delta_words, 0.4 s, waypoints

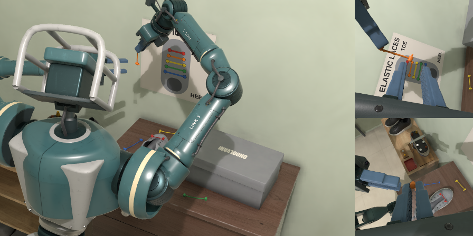R -76 643 1401, -48 79 39, 64 0 77, 8. L -131 705 1387, 87 15 48, -5 98 -20, 24. Base. Camera 1113, 4 54 84, 100 -7 0

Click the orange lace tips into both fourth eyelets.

R right 0 close 1 L right 3 near 4 tipnear 39 ccw 13 tipright 24 B500500500
